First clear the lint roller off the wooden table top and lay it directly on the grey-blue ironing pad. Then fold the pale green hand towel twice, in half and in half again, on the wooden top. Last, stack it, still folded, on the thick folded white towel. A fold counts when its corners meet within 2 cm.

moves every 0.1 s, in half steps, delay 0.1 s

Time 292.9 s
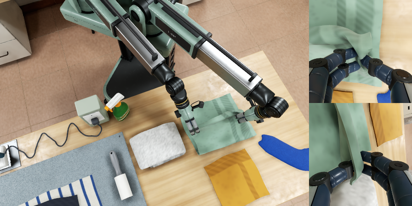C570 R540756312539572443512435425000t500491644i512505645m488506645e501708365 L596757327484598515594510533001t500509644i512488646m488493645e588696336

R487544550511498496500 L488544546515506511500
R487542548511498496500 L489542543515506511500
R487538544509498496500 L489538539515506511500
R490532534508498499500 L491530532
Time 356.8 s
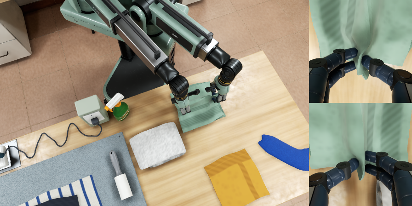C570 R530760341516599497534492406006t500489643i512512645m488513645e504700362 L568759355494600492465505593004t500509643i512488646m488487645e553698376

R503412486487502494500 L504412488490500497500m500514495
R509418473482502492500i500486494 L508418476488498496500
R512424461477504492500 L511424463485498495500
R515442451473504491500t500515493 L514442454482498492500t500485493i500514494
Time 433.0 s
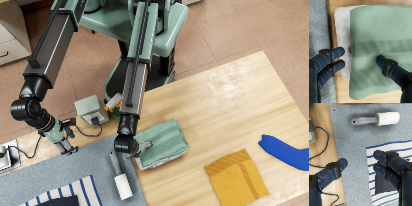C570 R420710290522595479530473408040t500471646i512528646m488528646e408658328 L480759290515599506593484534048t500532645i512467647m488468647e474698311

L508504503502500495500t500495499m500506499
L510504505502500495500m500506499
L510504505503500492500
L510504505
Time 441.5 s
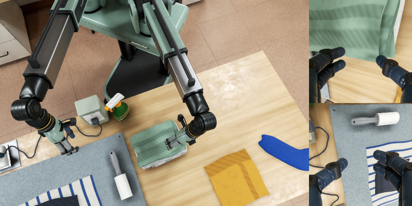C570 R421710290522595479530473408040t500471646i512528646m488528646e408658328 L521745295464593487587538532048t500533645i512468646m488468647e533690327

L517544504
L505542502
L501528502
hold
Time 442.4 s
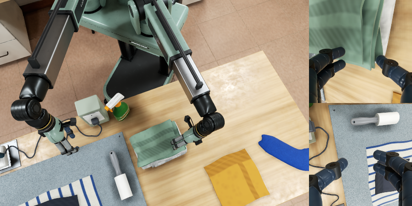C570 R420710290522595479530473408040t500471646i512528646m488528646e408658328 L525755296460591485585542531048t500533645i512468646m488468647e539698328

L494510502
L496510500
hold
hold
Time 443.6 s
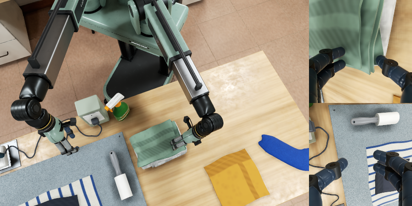C570 R420710290522595479530473408040t500471646i512528646m488528646e408658328 L525757296460591485585542532048t500533645i512468646m488468647e539700328

L502498493
L500498496
hold
hold
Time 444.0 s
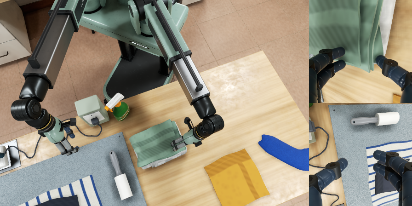C570 R420710290522595479530473408040t500471646i512528646m488528646e408658328 L525757295460591485585542532048t500533645i512468646m488468647e539700327

hold
L500492504
L497488510
L496490512
L494496513
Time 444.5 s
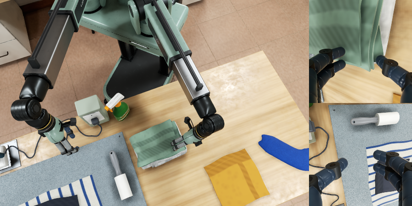C570 R420710290522595479530473408040t500471646i512528646m488528646e408658328 L525756296460591485585542532048t500533645i512468646m488468647e539700328

L493504509
L493508505
L494506500
L495504498
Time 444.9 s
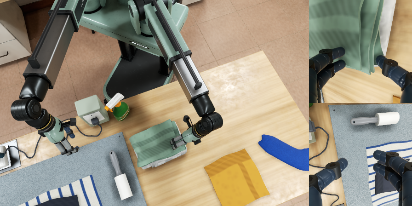C570 R420710290522595479530473408040t500471646i512528646m488528646e408658328 L524757297460591485585542532048t500533645i512468646m488468647e538700329

L496502500
hold
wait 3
L499500498
L500500494
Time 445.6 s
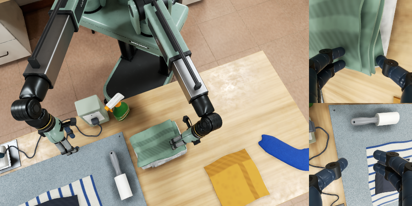C570 R421710290522595479530473408040t500471646i512528646m488528646e408658328 L524758297461591485585542532048t500533645i512468646m488468647e538701329

L501500491
L500498489
L502498488
L502498488
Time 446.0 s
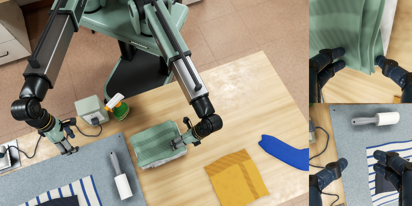C570 R420710290522595479530473408040t500471646i512528646m488528646e408658328 L524758296460591485585542532048t500533645i512468646m488468647e538701328

L501500491
L502498493
hold
L499498498
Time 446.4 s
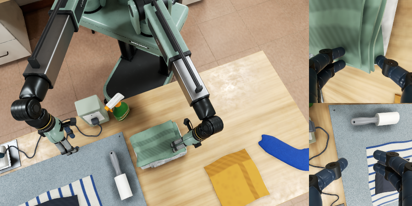C570 R420710290522595479530473408040t500471646i512528646m488528646e408658328 L525758294460591485585542532048t500533645i512468646m488468647e539701326

Lt500500501
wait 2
L500496500497500510500
L503494501492500518500
L503492501489500528500
L503492503488500530500
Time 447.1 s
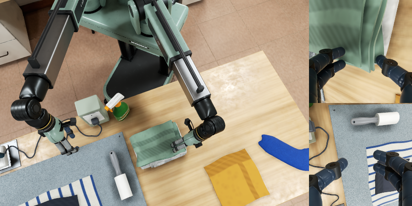C570 R420710290522595479530473408040t500471646i512528646m488528646e408658328 L525757294457589484583546531048t500533646i512468646m488468647e541701327

L503492501488500530500t500500499
L501490502489500528500
L498492501492500523500
L498492501494500517500
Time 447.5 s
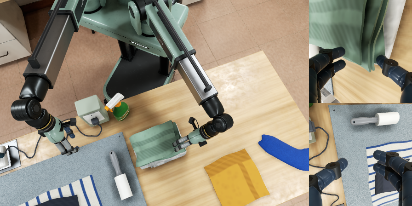C570 R421710290522595479530473408040t500471646i512528646m488528646e408658328 L525756294442579478574562527048t500534646i512468646m488468647e549705329

L498494501t500499500
hold
hold
Lt500499500
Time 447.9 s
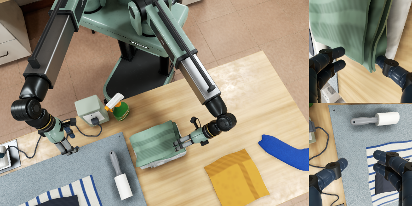C570 R421710290522595479530473408040t500471646i512528646m488528646e408658328 L525755294436573476569568526048t500533645i512468646m488468647e551707330

Lt500499500
hold
L498496501497500503500t500499500
L498492501495502509500
L501490502495502515500t500499500
L501488502494500517500
L501488502493500520500
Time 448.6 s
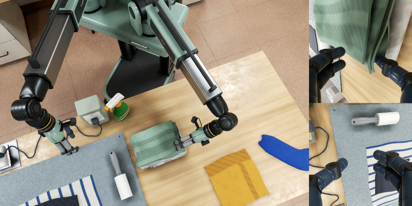C570 R420710290522595479530473408040t500471646i512528646m488528646e408658328 L525754294432569475565572524047t500533645i512468646m488468647e553708331

L498488501492500523500t500501500
L497488499492500523500
L496490500493500520500
L496492500493500516500
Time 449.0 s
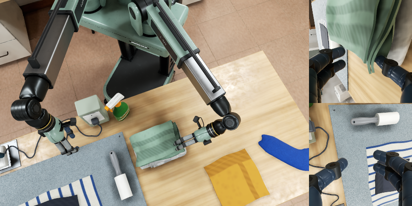C570 R421710290522595479530473408040t500471646i512528646m488528646e408658328 L525752294424559472555581520048t500533645i512468646m488468647e557712332

L494494500495500510500
L493496498497500508500
hold
hold
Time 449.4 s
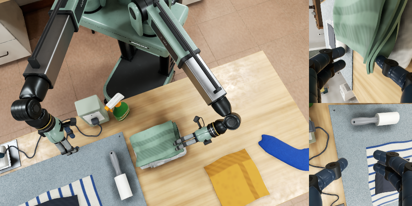C570 R421710290522595479530473408040t500471646i512528646m488528646e408658328 L524751293420553471550585518048t500533645i512468646m488468647e559714332

hold
L501498497
L502498493500498500500
L504498488
L503498486
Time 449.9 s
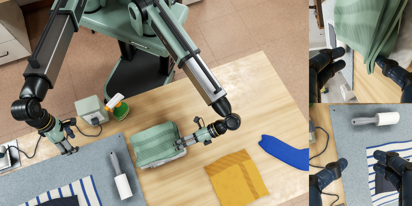C570 R421710290522595479530473408040t500471646i512528646m488528646e408658328 L524751293420552470549585518048t500533645i512468646m488468647e559715332

L500500485
L499502486
L496502489
L493502492
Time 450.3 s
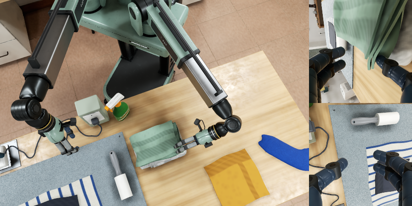C570 R421710290522595479530473408040t500471646i512528646m488528646e408658328 L525751290420552470549585518048t500533645i512468646m488468647e560715330

L491500495
L490500495
hold
hold
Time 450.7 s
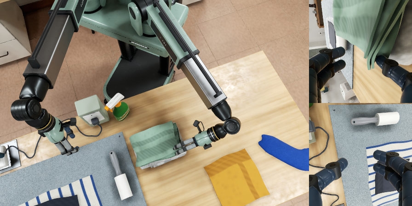C570 R421710290522595479530473408040t500471646i512528646m488528646e408658328 L524752289420552470549585518048t500533645i512468646m488468647e559716328

hold
hold
L496500500504500488500t500498500i500501500m500502500
L493504498508502477500t500494499i500504499m500505499
L492504497512502470500t500498500i500501500m500501500
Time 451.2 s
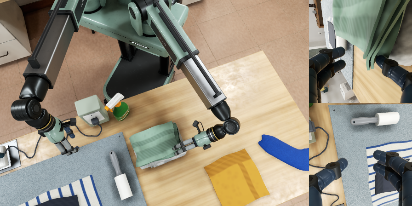C570 R421710290522595479530473408040t500471646i512528646m488528646e408658328 L523752289421554470550584519047t500533645i512468646m488468647e558715328

L492506497513500467500t500496500i500504500m500503500
L493506498512500470500t500497501i500504501m500504501
L493506498510500470500t500496500m500505500
L497506499508500477500t500496500i500505500m500505500
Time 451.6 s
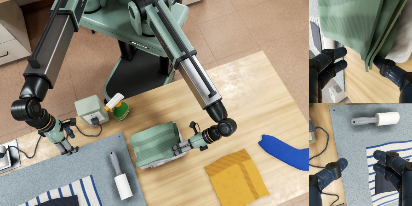C570 R421710290522595479530473408040t500471646i512528646m488528646e408658328 L522754288432569475565572524039t500528645i512472646m488472647e552709326

L498504501506500483500t500496500i500505500m500506500
L503504501t500496501i500506500m500505500
Lt500496501i500505500m500505500
L503502503t500496501i500505500m500505500
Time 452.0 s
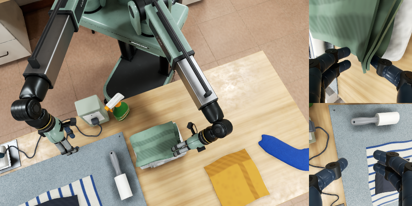C570 R420710290522595479530473408040t500471646i512528646m488528646e408658328 L522755288440577478572564527027t500522645i512477647m488478647e547706324

L503502503t500498499i500503499m500503499
L503502503t500493497i500506498m500506498
L503502503t500495500i500505500m500505500
L503502503t500497501
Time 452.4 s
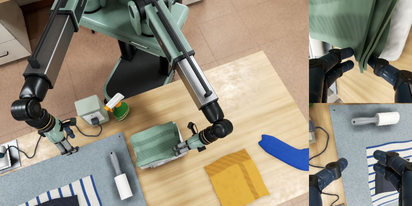C570 R420710290522595479530473408040t500471646i512528646m488528646e408658328 L523756288441577478573563527018t500518645i512482646m488483646e548706324

Lt500498501i500503501m500503501
Lt500496500i500504500m500504500
Lt500496500i500505500m500505500
Lt500496500i500505500m500505500
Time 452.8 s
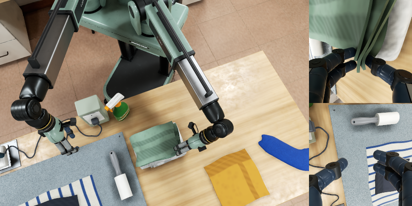C570 R420710290522595479530473408040t500471646i512528646m488528646e408658328 L524756289441577478573563527010t500513645i512486647m488487647e548707325

Lt500495500i500506500m500505500
Lt500495500i500507499m500506500
Lt500498500i500508499m500507500
L500498500t500499499i500509499m500508499
L501494502498500505500i500504498m500509498
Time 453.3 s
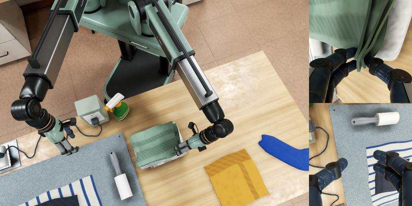C570 R421710290522595479530473408040t500471646i512528646m488528646e408658328 L524756289441577478573563527005t500512647i512488648m488491648e548707325

L503492501495498510500t500490497i500507497m500507497
L506490504493498520500t500485494i500510495m500509495
L507488506491500527500t500481492i500514494m500512494
L510488509487500533500m500513493
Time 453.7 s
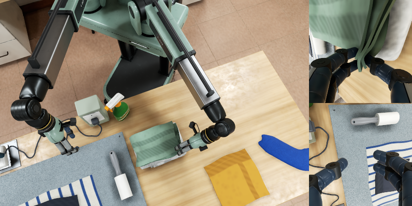C570 R420710290522595479530473408040t500471646i512528646m488528646e408658328 L524756289437574476569568526004t500512647i512489648m488493648e551708326

L513490510486500536500
L515494511486500536500
L515496511488500535500m500513494
L513498510489500528500
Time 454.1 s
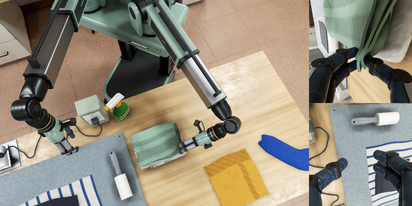C570 R420710290522595479530473408040t500471646i512528646m488528646e408658328 L526754290424558471554582520003t500511646i512490648m488492648e559714329

L509498507492500523500
L504498505494500513500
hold
hold
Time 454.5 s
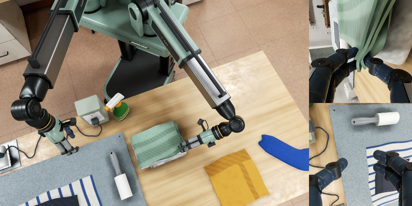C570 R421710290522595479530473408040t500471646i512528646m488528646e408658328 L528754291416545469542590516003t500511646i512489648m488492648e565721331

hold
L496496501504502488500
L494494500509502475500
L491492499513502463500
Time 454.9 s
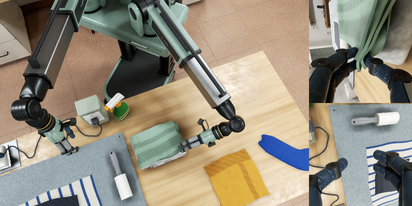C570 R421710290522595479530473408040t500471646i512528646m488528646e408658328 L528754291417547469544588516003t500511646i512489648m488492648e565721331

L490494497515500457500
L492496497515500457500
L492498497514500460500
L492502497513500467500
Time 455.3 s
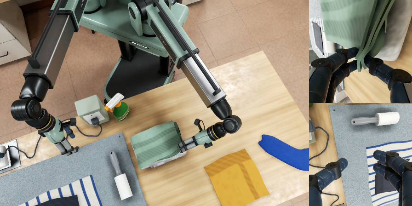C570 R420710290522595479530473408040t500471646i512528646m488528646e408658328 L527754291431568475563574523003t500511646i512490648m488493648e557710329

L491504499511500472500
L491506499507500480500
L494506500504500488500
hold
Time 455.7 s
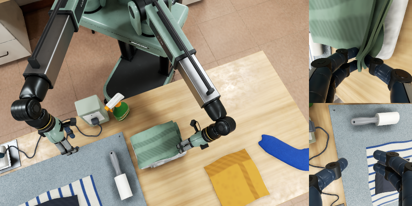C570 R420710290522595479530473408040t500471646i512528646m488528646e408658328 L526755291442579479574561527003t500511646i512490648m488493648e550705326

hold
hold
L496496500
L493494498500498500500t500488495i500509496m500508496
L491494499t500498498i500501498m500499498
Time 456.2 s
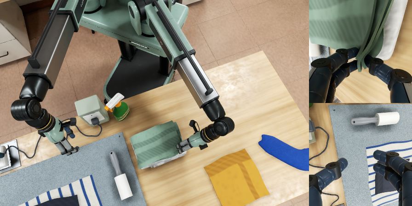C570 R420710290522595479530473408040t500471646i512528646m488528646e408658328 L525755291443580479575560528003t500511646i512490648m488493648e549704326

L493496498t500502499i500498499m500495499
L495496498t500509499i500491499m500489499
Lt500509499i500491499m500489499
Lt500509500i500491499
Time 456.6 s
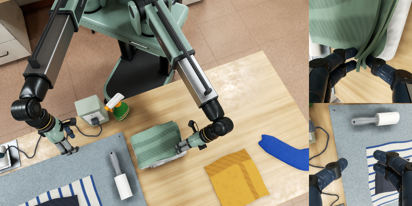C570 R420710290522595479530473408040t500471646i512528646m488528646e408658328 L525755290443580479575560528013t500516645i512485647m488486647e548704326

L498498501t500503500i500497500m500497500
Lt500500501
Lt500498500i500502500
hold
Lt500502500i500498500m500498500
L501498502
L503500503t500505500i500495500m500495500
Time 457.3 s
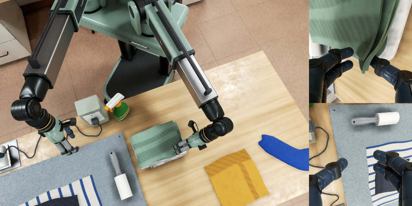C570 R420710290522595479530473408040t500471646i512528646m488528646e408658328 L524755290443580479575560528022t500520645i512481646m488481646e547704326

L506500504t500504500i500496500
L509500505t500505500i500495500m500495500
L511498506t500504500i500495500m500495500
L513496506t500505500i500494500m500495500
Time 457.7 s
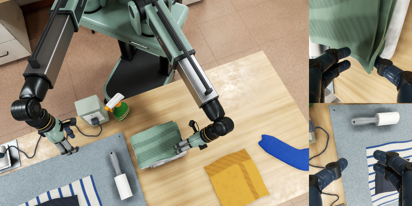C570 R420710290522595479530473408040t500471646i512528646m488528646e408658328 L525755291443580479574560528032t500525646i512476647m488476646e548704326

L516494507t500505500m500495500
L518490508t500505500i500495500m500495500
L519486510t500504500
L521484511
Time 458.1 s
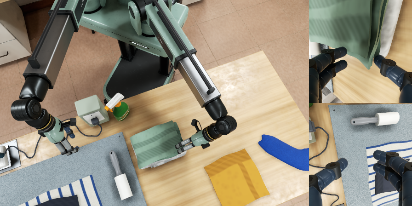C570 R420710290522595479530473408040t500471646i512528646m488528646e408658328 L528755292443580479574560528043t500531646i512470647m488470646e551704327

L521482509
L518484508
L510488505
hold
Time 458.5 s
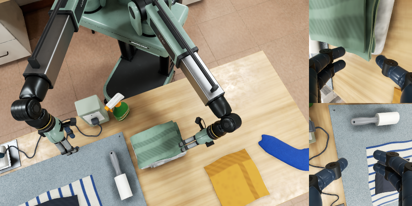C570 R421710290522595479530473408040t500471646i512528646m488528646e408658328 L532752293443580479575560528048t500533646i512468647m488468646e554702328

hold
hold
L490488502
L481480501
L465474503
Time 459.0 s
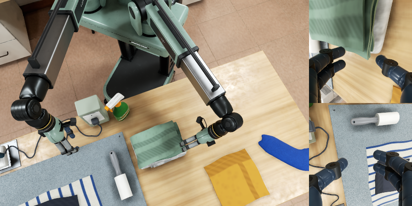C570 R421710290522595479530473408040t500471646i512528646m488528646e408658328 L532751293443580479575560528048t500533646i512468647m488468646e554701328

L454476503
L444482505
L441492504
L448506503
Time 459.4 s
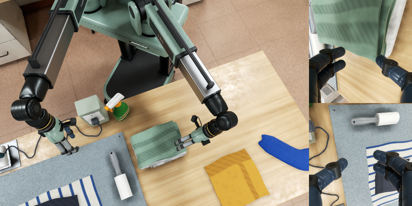C570 R420710290522595479530473408040t500471646i512528646m488528646e408658328 L526748294444580479575560528048t500533646i512468647m488468646e548698329

L461516500
L476520499
L487518499
L494512500
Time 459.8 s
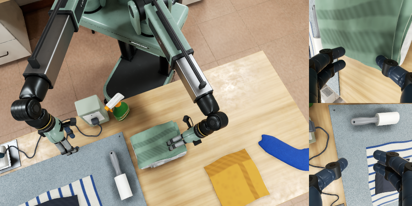C570 R420710290522595479530473408040t500471646i512528646m488528646e408658328 L518750294444580479575560528048t500533646i512468647m488468646e542700330

L498506501
L502502499
L507500495
L510500494
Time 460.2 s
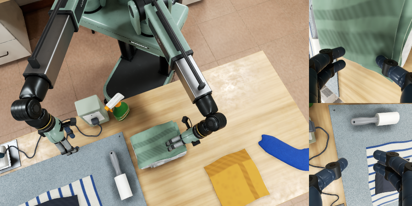C570 R420710290522595479530473408040t500471646i512528646m488528646e408658328 L518752294443580479575560528048t500533646i512468647m488468646e542701329

L512498491
L512498491t500501500
L510498492
hold
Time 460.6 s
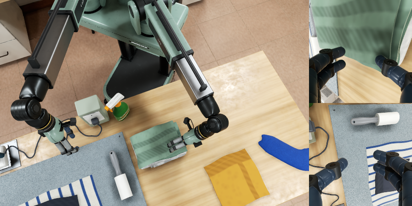C570 R420710290522595479530473408040t500471646i512528646m488528646e408658328 L520752292443580479574560528047t500532645i512468647m488468646e543701328

Lt500502500
hold
hold
L497492503499502498500t500502500
L493486505
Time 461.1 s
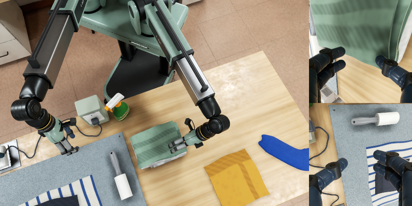C570 R420710290522595479530473408040t500471646i512528646m488528646e408658328 L521752292443580479575560528047t500532645i512468647m488468646e544701327

L488488509t500503500
L485494510
L487504510498500501500t500500501
L490512506t500499500
